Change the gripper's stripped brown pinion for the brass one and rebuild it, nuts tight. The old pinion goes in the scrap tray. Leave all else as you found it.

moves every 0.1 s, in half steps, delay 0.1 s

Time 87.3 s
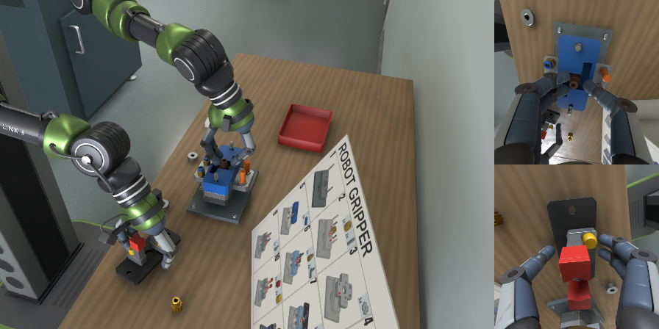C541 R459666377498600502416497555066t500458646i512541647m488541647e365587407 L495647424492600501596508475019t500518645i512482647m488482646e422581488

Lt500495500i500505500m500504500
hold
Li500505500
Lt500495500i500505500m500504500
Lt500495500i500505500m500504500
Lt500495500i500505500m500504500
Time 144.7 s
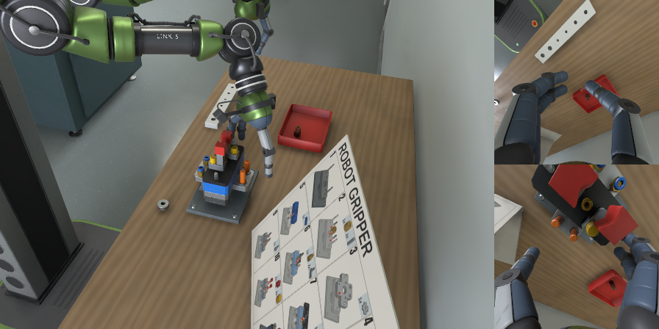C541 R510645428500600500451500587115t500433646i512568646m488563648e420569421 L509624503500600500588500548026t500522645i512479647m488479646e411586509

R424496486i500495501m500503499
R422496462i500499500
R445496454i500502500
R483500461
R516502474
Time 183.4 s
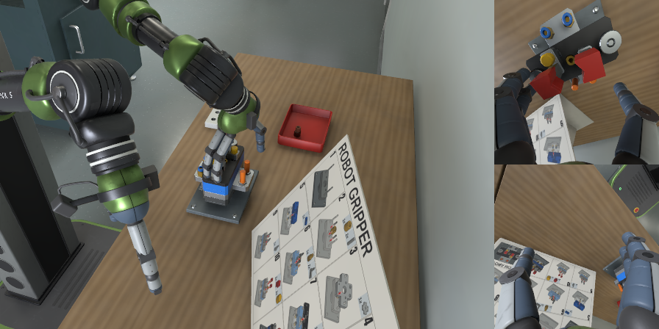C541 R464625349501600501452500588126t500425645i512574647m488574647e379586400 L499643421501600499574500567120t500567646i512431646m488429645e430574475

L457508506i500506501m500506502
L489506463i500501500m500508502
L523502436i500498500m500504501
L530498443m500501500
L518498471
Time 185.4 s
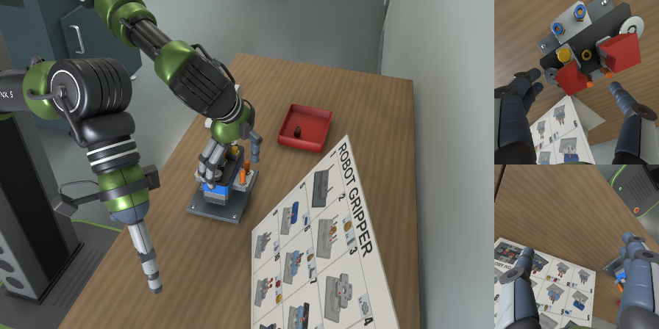C541 R465625349501600501452500588126t500425645i512574647m488574647e379586400 L498645413500600500583500556101t500560646i512441647m488442647e431571470

L483496496500538500500t500490499i500510499m500510499
L482496495498536499500t500490499i500511499m500511499
L480498493498532499500t500489500i500512500m500512500
L480500493498524499500t500488500i500512500m500512500
L477502494500514500500t500488500i500513500m500512500
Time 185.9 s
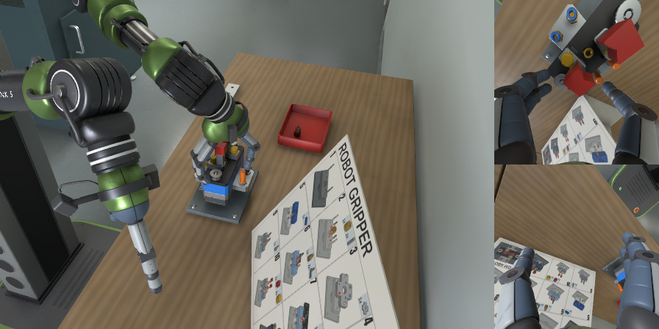C541 R464625349501600501452500588126t500425645i512574647m488574647e379586400 L494644412501600500594499533070t500544646i512457647m488458646e426575474

L478502497500508500500t500488500i500512500m500512500
L480504498t500488500i500512500m500512500
L486502500t500488500i500512500m500511500
Lt500492498i500506499m500506499
Lt500482494i500515496m500514496
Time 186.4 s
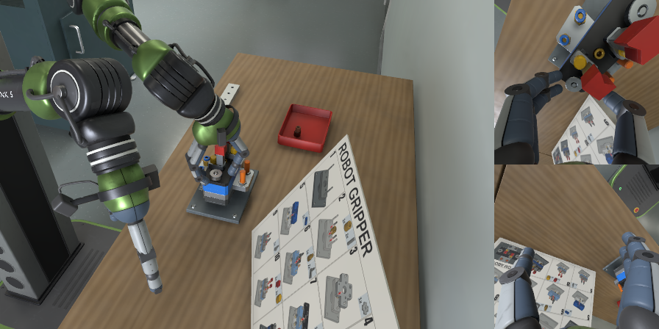C541 R464625349501600501452500588126t500425645i512574647m488574647e379586400 L491645411501600500596499529037t500527645i512473646m488474646e424576475

Lt500479492i500517495m500517495
Lt500501502i500501501m500501501
Lt500507504
Lt500496500i500505499m500503500
Lt500479491i500517494m500516494
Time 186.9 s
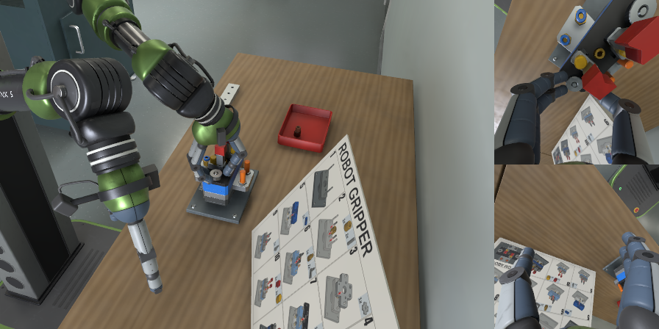C541 R464625349501600501452500588126t500425645i512574647m488574647e379586400 L491645411501600500596499529027t500522645i512478646m488479646e424576475

Lt500471485i500523491m500523491
Lt500476488i500521492
Li500522492m500519493
hold
L499498502500506500500
L499498502500516500500i500521491
L499498502500528500500
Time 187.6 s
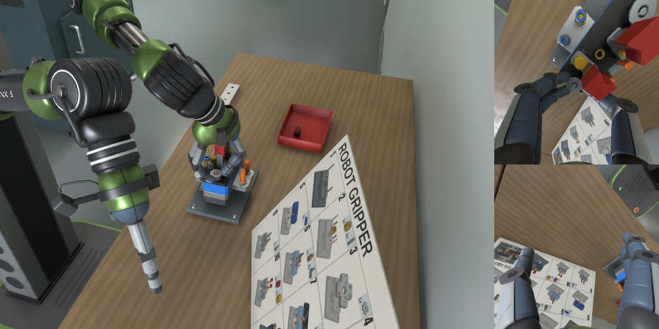C541 R464625349501600501452500588126t500425645i512574647m488574647e379586400 L491645411500600500596500527015t500515642i512482645m488484645e424576475

L499498502498536499500
L499498502498542499500
L498498503498542499500
L499498504500542500500
L499498504500538500500
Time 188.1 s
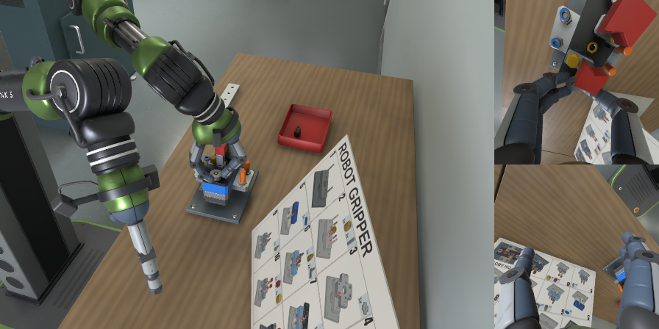C541 R464625349501600501452500588126t500425645i512574647m488574647e379586400 L491645410500600500600500502014t500515642i512482645m488486645e422578479

L499498504500526500500i500523490m500516493
hold
hold
hold
L498500506t500483493i500518493m500513495
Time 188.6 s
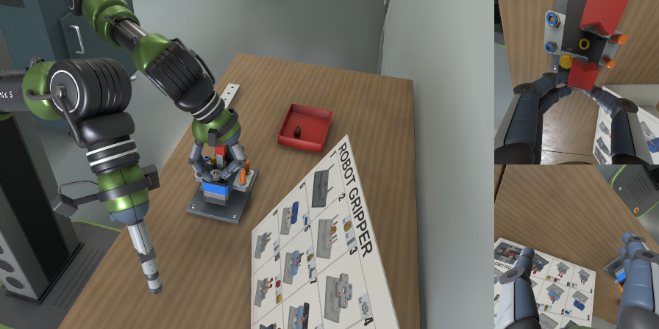C541 R464625349501600501452500588126t500425645i512574647m488574647e379586400 L491645410500600499599500485014t500515642i512481646m488485645e421579481

Lt500494498i500506498m500504499
Lt500501500i500499500m500499500
L498498506t500502500i500498500m500498500
L498498506500494500500t500503500i500498500m500497500
L498500506500484500500
L498500506500474500500
L498500506500468500500m500499499
L499498504500464500500m500500499
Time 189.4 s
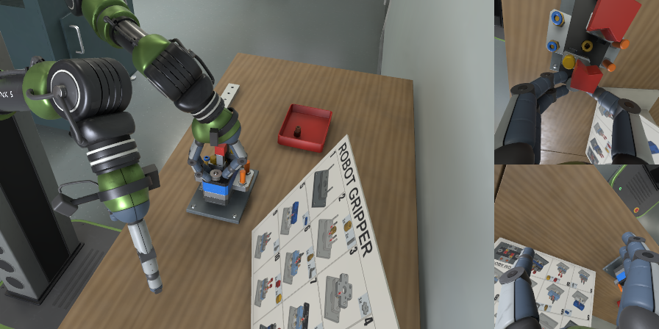C541 R465625349501600501452500588126t500425645i512574647m488574647e379586400 L491645411500600499600500495022t500518643i512478646m488481645e422579481

L499498504500462500500t500499500
L499498504500462500500
L498498503500466500500
L499498502500472500500
L499498502500480500500m500502500
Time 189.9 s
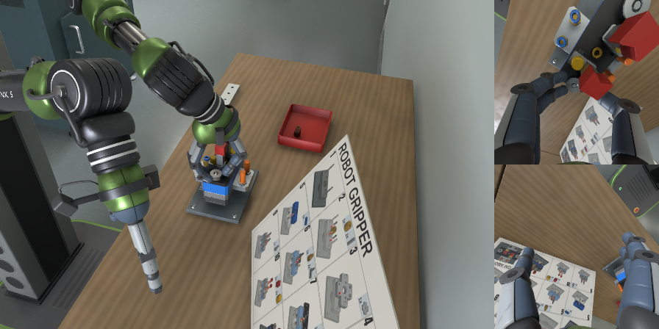C541 R465625349501600501452500588126t500425645i512574647m488574647e379586400 L491645411501600499597500525022t500518643i512478646m488480645e424576476

L498500503
hold
hold
Lt500506503i500503501m500497502
Li500504501
hold
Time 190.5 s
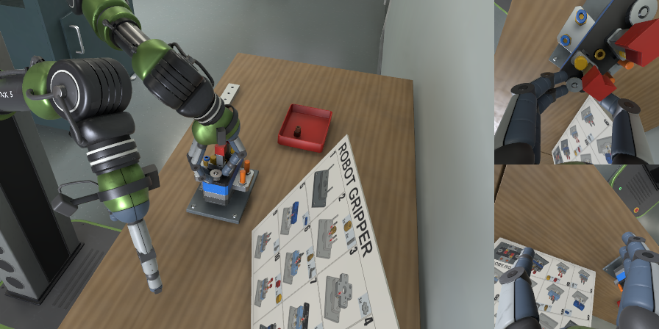C541 R464625349501600501452500588126t500425645i512574647m488574647e379586400 L491645411500600499596500530024t500520644i512479646m488480646e424576476

L499498502500508500500i500505500
L499498502500516500500t500493498i500505498m500505498
L500498500500528500500t500481493i500513495m500515495
L500498500500536500500t500471486i500521490m500523491
L500498500500542500500t500474486i500523489m500522491
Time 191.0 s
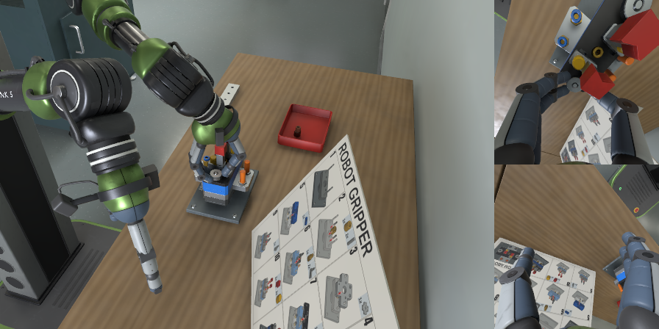C541 R464625349501600501452500588126t500425645i512574647m488574647e379586400 L491645411500600500599500515016t500516643i512483646m488484645e423577477

L500496500498542499500t500477489i500522490m500519493
L500496500498542499500t500476487i500524489m500521491
L499498502500536497500m500520492
L499498504501524498500t500476488i500525489
L499498504500512500500m500518492
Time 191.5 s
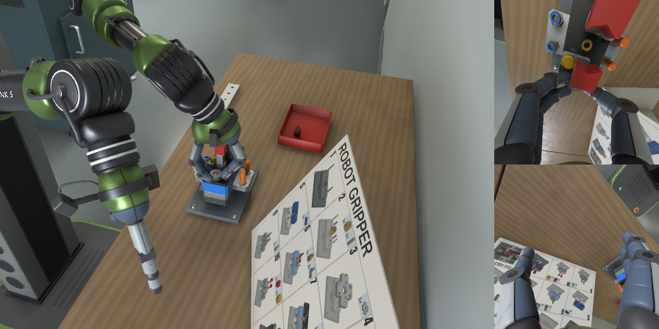C541 R464625349501600501452500588126t500425645i512574647m488574647e379586400 L491645410500600500599500487014t500516643i512483646m488486645e421579481

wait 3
Lt500487495i500514495m500509497
Lt500501500i500501500m500501500
Li500499500m500499500
L499494504t500503500i500498500m500498500
L499474504t500503500i500497500m500497500
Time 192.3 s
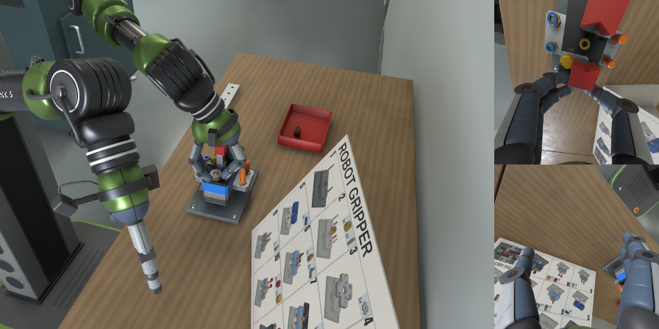C541 R464625349501600501452500588126t500425645i512574647m488574647e379586400 L491645410500600500599500485018t500517643i512480647m488485646e421579481

L499450504t500503500m500497499
L499416504t500501500i500498499m500498499
L500400510t500504501i500496499m500494500
L502406538500492500500t500510502i500492500m500489501
L503432573500482500500t500507502i500496500m500493501
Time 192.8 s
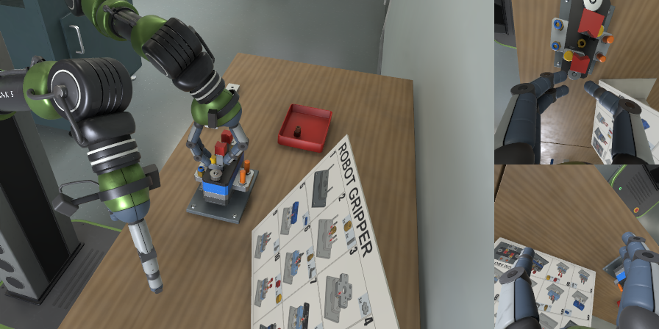C541 R465625349501600501452500588126t500425645i512574647m488574647e379586400 L491630411500600499599500485026t500521644i512476646m488479645e421580483

L505464607500472500500t500513501i500489500m500487501
L512486626502468501500t500505501i500497500m500495501
L513498634502466501500t500512500i500489500m500488500
L515502635502466501500t500504500i500497500m500496500
L510502635500466500500t500511500i500489500m500489500
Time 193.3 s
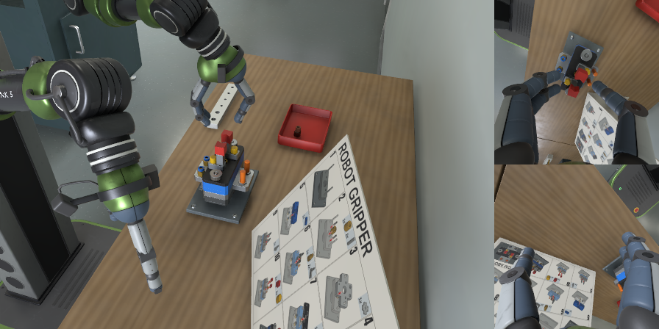C541 R464625349501600501452500588126t500425645i512574647m488574647e379586400 L494624436500600499600500507053t500535645i512466647m488466646e415584496

L509500633501466498500t500503500i500497500m500497500
L508498631501466498500t500511500i500489500m500489500
L508496628503466500500t500503500i500496500m500496500
L508498623502468501500t500511500i500489500m500489500
L509500616502470501500t500503500i500496500m500497500
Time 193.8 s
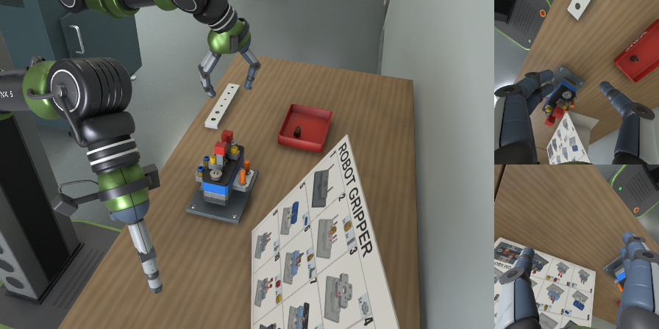C541 R464625349501600501452500588126t500425645i512574647m488574647e379586400 L496624462501600499595500531072t500545646i512456647m488456647e409586504

L506500595502476501500t500511500i500489500m500489500
L505498569501482498500t500516500i500484500m500484500
L501498540501490498500t500523500i500478500m500478500
Lt500520500i500480500m500480500
Li500488499
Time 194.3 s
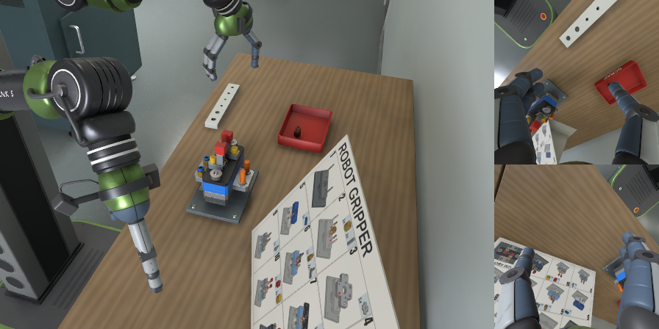C541 R465625349501600501452500588126t500425645i512574647m488574647e379586400 L498624482500600499588500547108t500563646i512438647m488439647e406587508

hold
Lm500499500
hold
hold
hold
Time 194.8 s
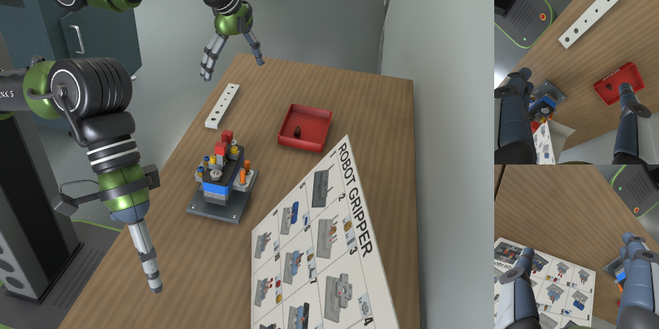C541 R465625349501600501452500588126t500425645i512574647m488574647e379586400 L498624482501600500588500547126t500575646i512427646m488426647e406587508

hold
hold
hold
hold
hold
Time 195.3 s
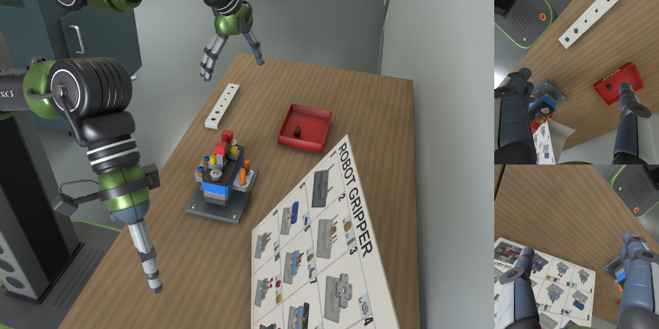C541 R465625349501600501452500588126t500425645i512574647m488574647e379586400 L498624482501600500588499547126t500575646i512426646m488426647e406587508

done
